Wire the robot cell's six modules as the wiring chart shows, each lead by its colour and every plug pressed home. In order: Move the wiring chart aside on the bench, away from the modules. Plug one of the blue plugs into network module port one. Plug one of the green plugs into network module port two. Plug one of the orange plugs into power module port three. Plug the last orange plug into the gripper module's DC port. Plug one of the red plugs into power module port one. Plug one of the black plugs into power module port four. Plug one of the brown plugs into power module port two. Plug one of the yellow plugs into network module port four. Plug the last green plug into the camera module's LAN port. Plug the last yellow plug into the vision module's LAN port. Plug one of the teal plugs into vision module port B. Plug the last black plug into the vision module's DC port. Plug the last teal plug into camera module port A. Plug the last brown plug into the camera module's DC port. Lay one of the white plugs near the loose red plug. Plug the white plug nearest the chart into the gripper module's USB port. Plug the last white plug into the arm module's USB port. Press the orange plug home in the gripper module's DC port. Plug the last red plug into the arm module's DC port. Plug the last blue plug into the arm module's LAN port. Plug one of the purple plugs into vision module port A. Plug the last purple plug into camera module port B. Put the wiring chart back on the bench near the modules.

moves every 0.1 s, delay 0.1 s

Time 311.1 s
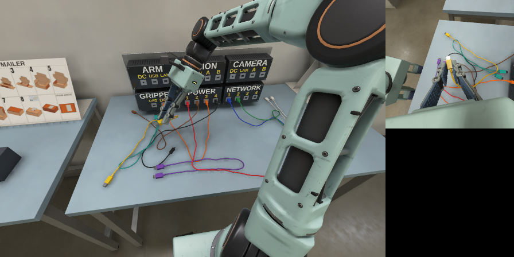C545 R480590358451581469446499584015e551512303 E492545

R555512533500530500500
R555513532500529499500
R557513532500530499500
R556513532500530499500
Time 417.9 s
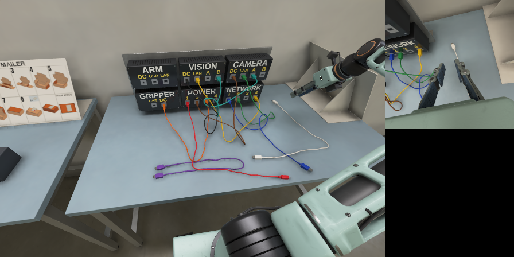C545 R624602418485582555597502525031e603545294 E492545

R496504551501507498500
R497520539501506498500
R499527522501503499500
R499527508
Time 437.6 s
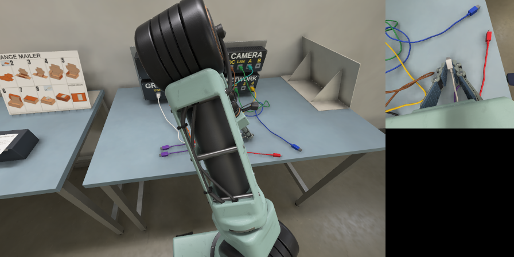C545 R564634380555582517529500404017e498519308 E492545

hold
hold
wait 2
R499486499
R496470498
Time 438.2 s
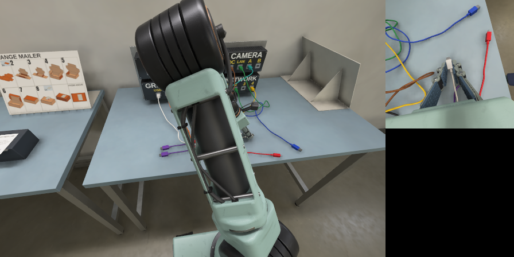C545 R564634380555582517529500404016e499519308 E492545

R495453499
R495444500
R493440502500499500500
R488443506500496499500
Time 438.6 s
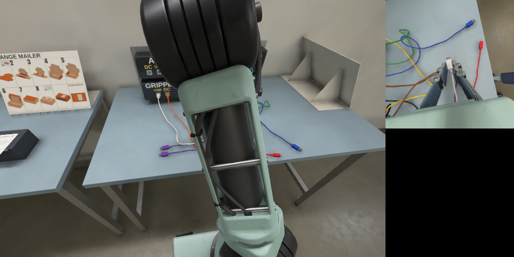C545 R562615379555582517529500404016e505511295 E492545

R473456514499489499500
R456470523499482499500
R447482527500478499500
R443488529500477500500
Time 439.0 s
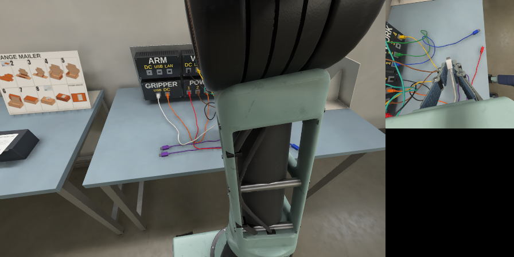C545 R550596384551582525544500410016e512506286 E492545

R443490529500477500500
R443491529500476500500
R443491528501476501500
R443491528501477501500
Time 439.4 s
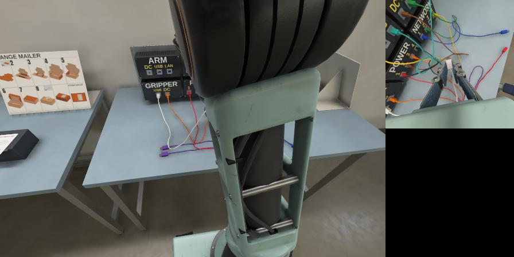C545 R525591396541582541572499431016e510507285 E492545

R443491529500476500500
R444491528500476500500
R444491528501477501500
R444491528501477501500
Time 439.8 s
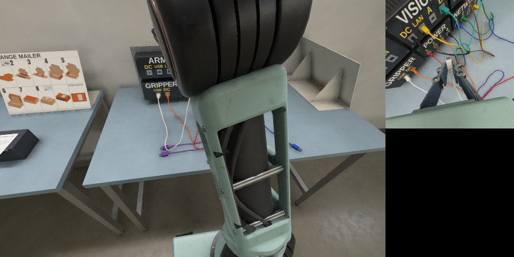C545 R499587408524582553592499461016e506509290 E492545

R444491528500476501500
R444491528500476501500
R446492528501478501500
R450495527501479501500
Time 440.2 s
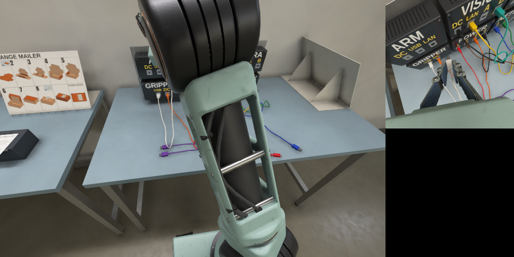C545 R475583420504582557600499494016e502514299 E492545

R467506521501486501500
R488515513
R497511506501499501500
R500504502
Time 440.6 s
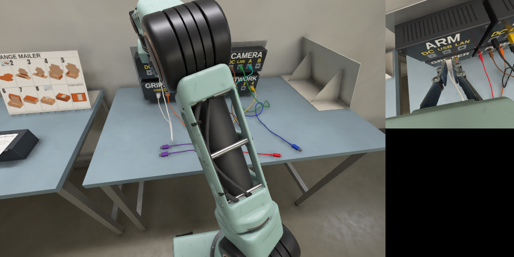C545 R460585429492581558599499515016e499520308 E492545

hold
hold
hold
hold
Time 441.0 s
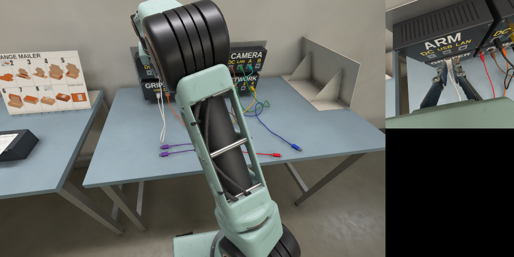C545 R459586429491581558599500515016e499520309 E492545

hold
hold
hold
hold
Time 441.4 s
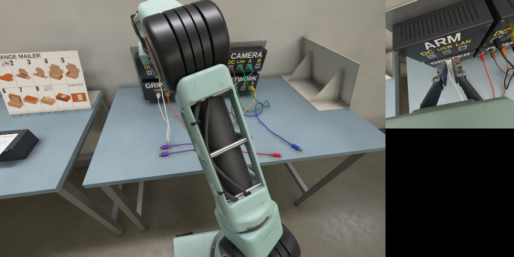C545 R460586429492581558599500515016e499520309 E492545

hold
hold
hold
hold
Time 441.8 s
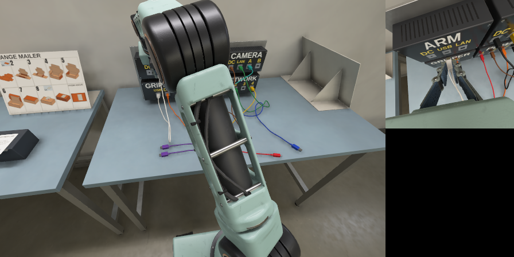C545 R460586429492581558599500515016e499520309 E492545

hold
R499500506500499501500
R499500512501499501500
R499501513
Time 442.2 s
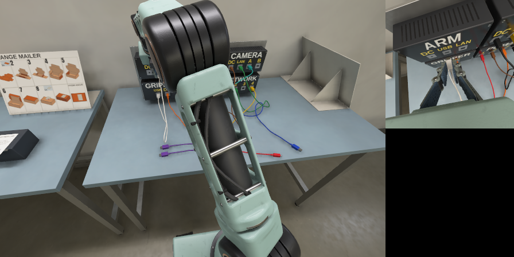C545 R459585430491581558599500515016e499520310 E492545

R499500509
R499500508
R499500509
hold
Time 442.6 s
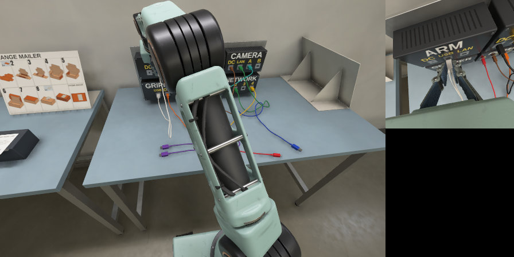C545 R459585435490581558599501516016e499523314 E492545

hold
hold
hold
hold
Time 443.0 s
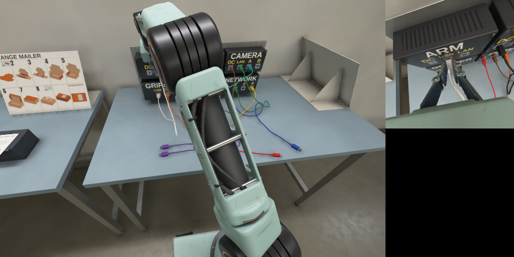C545 R459585435490581558599500516016e498524315 E492545

hold
hold
hold
hold
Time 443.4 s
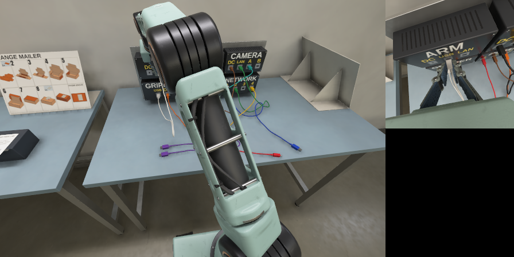C545 R459585435490581558599500516016e498524315 E492545

hold
hold
R499501511
R498501515
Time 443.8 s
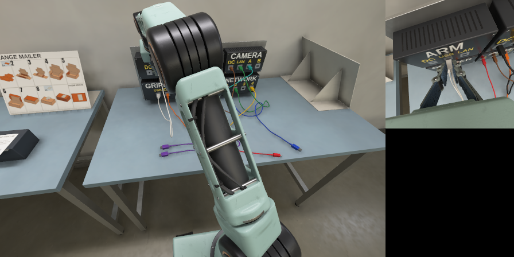C545 R459585435490581558599500516016e498524315 E492545

R499501513
hold
R500501507
R500501503
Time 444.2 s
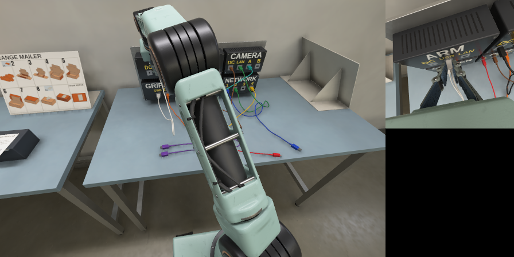C545 R458585437491582557599500516016e498526317 E492545

hold
hold
hold
hold
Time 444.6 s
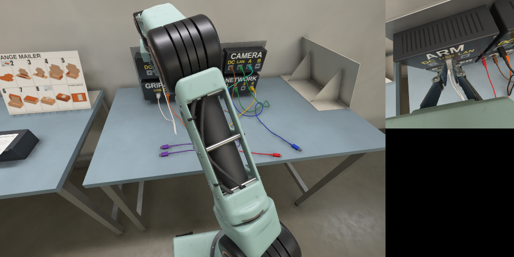C545 R458585436490581558599500516016e498524315 E492545

hold
hold
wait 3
R500501502501500500510
R501500500501500500512
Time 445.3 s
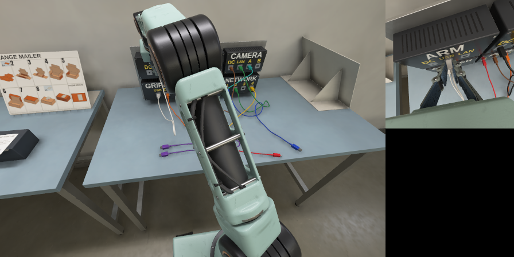C545 R458585436490581558599500516016e498524315 E492545

R501495497
R502488490
R510480479501500500500
R521477469503500501500
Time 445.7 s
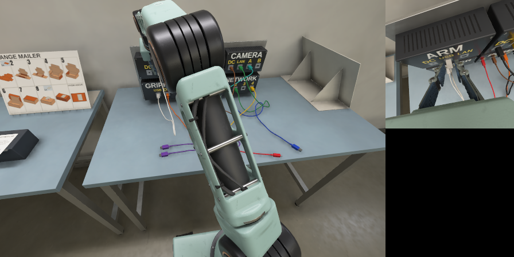C545 R459583434490581559599500516028e499522313 E492545

R536488466505500501500
R546507470506501500497
R540525483505501500500
R528537495504500500500
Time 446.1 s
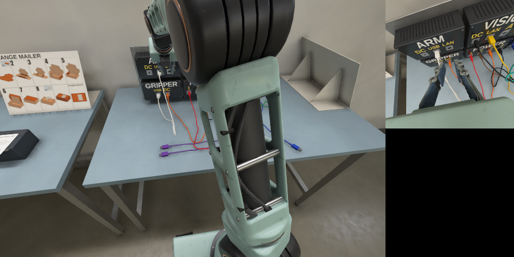C545 R474579421490576565599500515026e510510296 E492545

R514542507
R504540515
R498539517
R495537517
